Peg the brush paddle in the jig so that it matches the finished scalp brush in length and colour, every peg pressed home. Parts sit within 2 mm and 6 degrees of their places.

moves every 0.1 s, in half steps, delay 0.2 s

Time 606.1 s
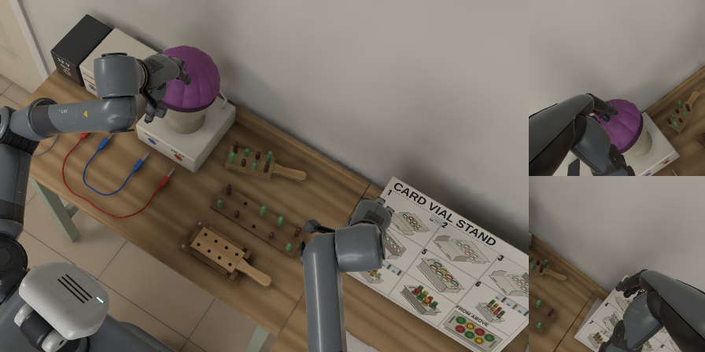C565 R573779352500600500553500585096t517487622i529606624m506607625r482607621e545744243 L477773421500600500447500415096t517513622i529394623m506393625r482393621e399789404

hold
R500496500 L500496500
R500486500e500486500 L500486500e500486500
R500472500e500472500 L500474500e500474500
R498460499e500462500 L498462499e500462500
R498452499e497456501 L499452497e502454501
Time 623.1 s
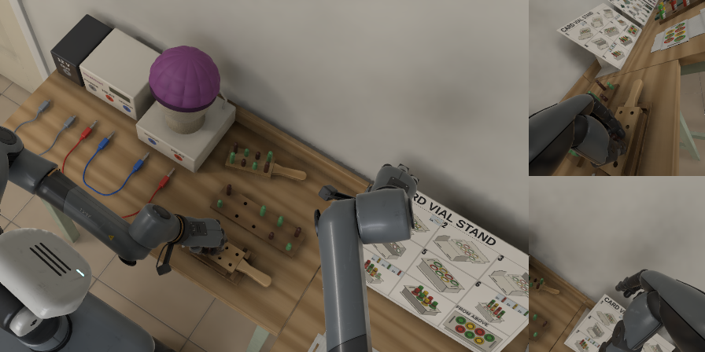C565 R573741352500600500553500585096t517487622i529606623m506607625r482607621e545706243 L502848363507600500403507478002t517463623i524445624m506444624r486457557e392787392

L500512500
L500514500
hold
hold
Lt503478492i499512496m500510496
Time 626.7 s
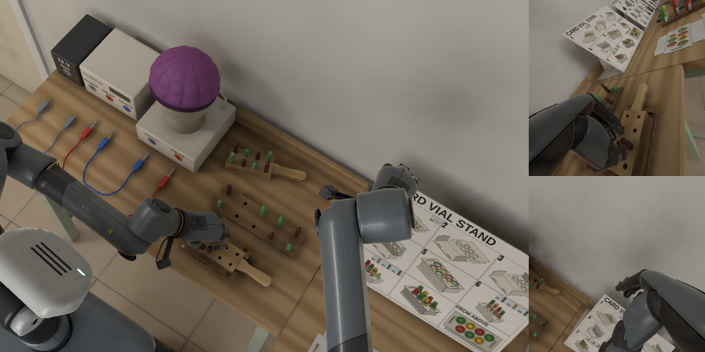C565 R573741352500600500553500585096t517487622i529606623m506607625r482607621e545706243 L502842365507600500403506478015t517469623i525438625m506438624r487459561e392785394

L514496571r500500502e500466516
L514498571r500500502
L512500566
L510504560500498500500
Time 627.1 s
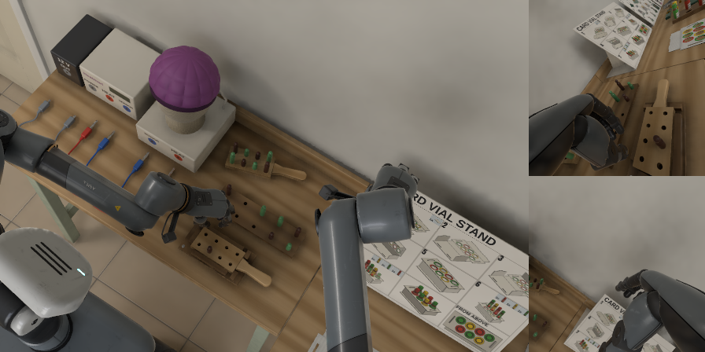C565 R573741353500600500553500585096t517487622i529606623m506607625r482607621e545706243 L504839379507600499403506478016t517469624i525437625m506437624r487460566e391778397

L510508549
L507512538
L504516523
L503520511
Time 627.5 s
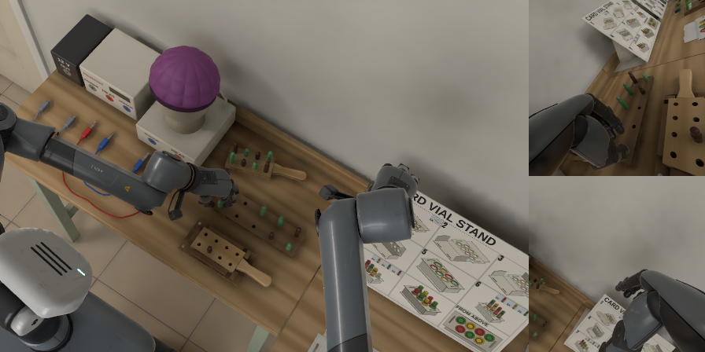C565 R573741353500600500553500585096t517487622i529606623m506607625r482607621e545706243 L506840391506600499403506477016t517469624i525437625m506437624r487459567e392774399

L501522503
L499518502
L500510500
hold
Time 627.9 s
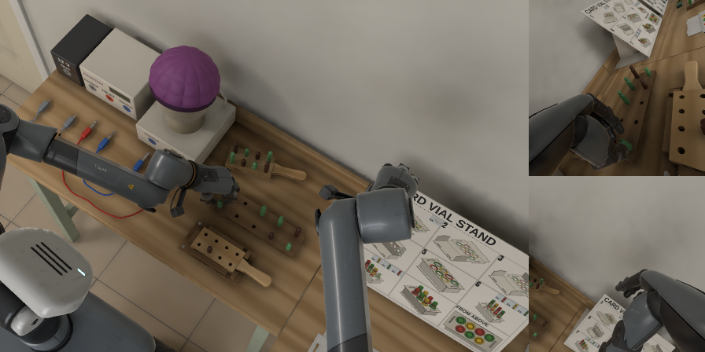C565 R573741353500600500553500585096t517487622i529606623m506607625r482607621e545706243 L507844393506600499403506477016t517469624i525437625m506437624r487459567e393775398

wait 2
L501502498
L503506499501502498500
L503510499
L500512500
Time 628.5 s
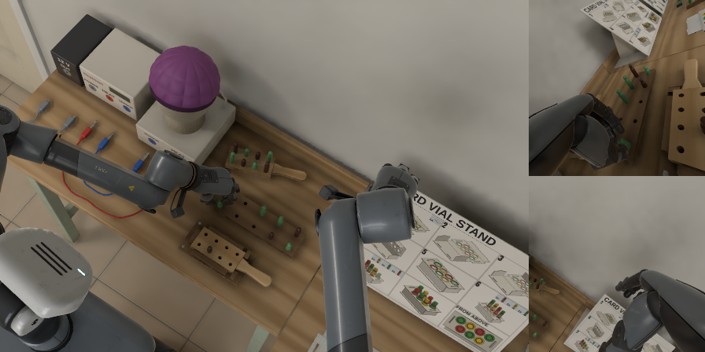C565 R573741353500600500553500585096t517487622i529606623m506607625r482607621e545706243 L507845393506600499403506477016t517469624i525437625m506437624r487459567e393776398

L500512500
L500510500
L500510500
L499512502
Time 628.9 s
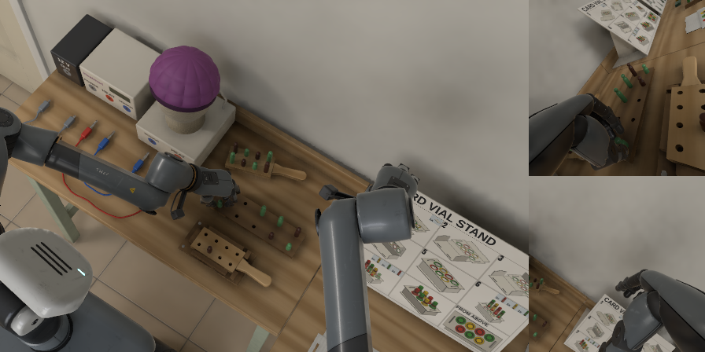C565 R573741353500600500553500585096t517487622i529606623m506607625r482607621e545706243 L507848393507600500403507478016t517469624i525437625m506437624r487459567e394778397

L500500500
Lr500501500
hold
hold
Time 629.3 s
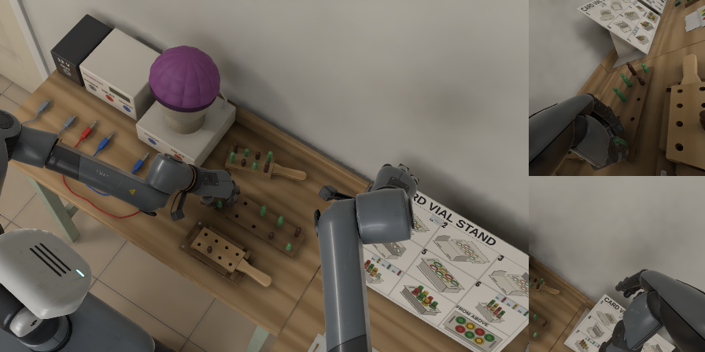C565 R573741352500600500553500585096t517487622i529606623m506607625r482607621e545706243 L507848393508600500403507478016t517469624i525437625m506437624r487459567e394779397

hold
L498498499
hold
Lr500499500
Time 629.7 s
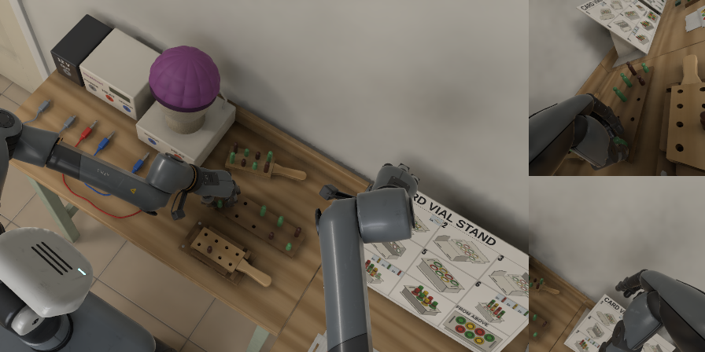C565 R573741353500600500553500585096t517487622i529606623m506607625r482607621e545706243 L508848393507600500403507478016t517469624i525437625m506437624r487460567e394778397

hold
L498492499
L498482499
L498468499
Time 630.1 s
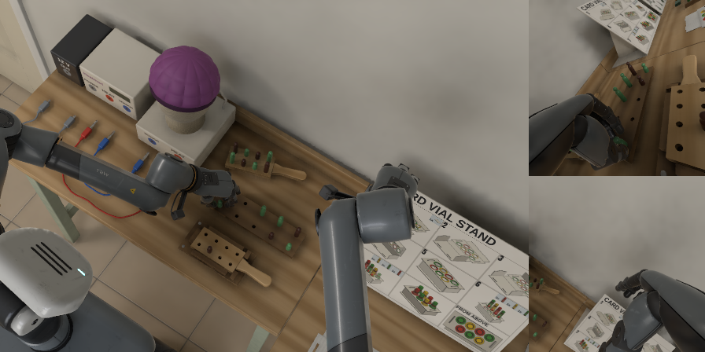C565 R573741353500600500553500585096t517487622i529606623m506607625r482607621e545706243 L508848393507600500403507478016t517469624i525437625m506437624r487460567e394778397

L500456500
L500454500
L500464500
L500478500
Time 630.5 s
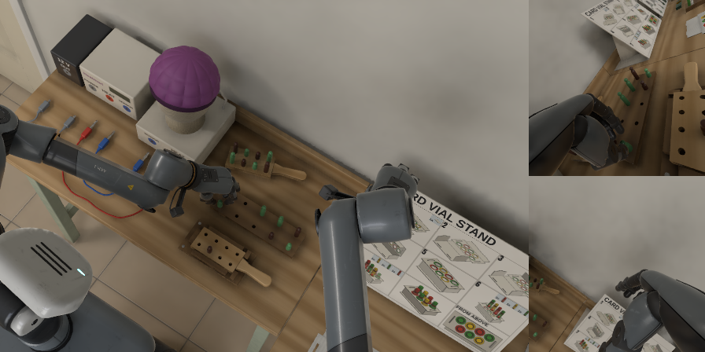C565 R573741353500600500553500585096t517487622i529606623m506607625r482607621e545706243 L507842393507600500403507478016t517469624i525437625m506437624r487459567e393775398

L500490500498498499500
hold
L500500500500500500500
Lr500502499
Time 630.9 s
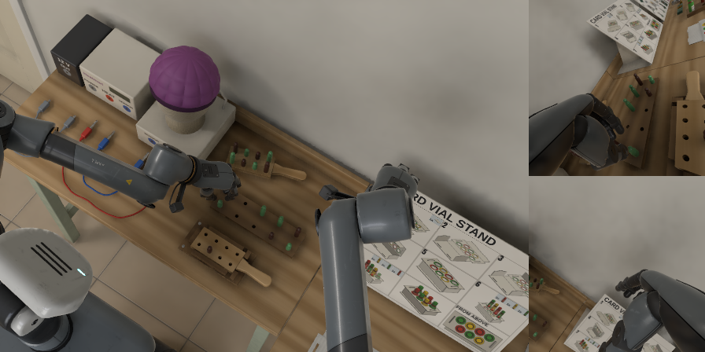C565 R573741352500600500553500585096t517487622i529606623m506607625r482607621e545706243 L507837393508600499403507478016t517469624i525437625m506437624r487459567e392772399

Lr500500504
hold
Lr500499505
Lr500499505
Lr500499505
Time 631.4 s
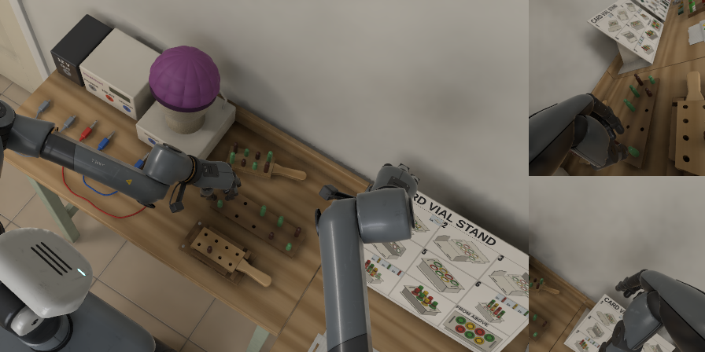C565 R573741353500600500553500585096t517487622i529606623m506607625r482607621e545706243 L507837393507600499403507478016t517469624i525437625m506437624r487460570e392772399

Lr500498505
Lr500498505
Lr500498505
Lr500498505
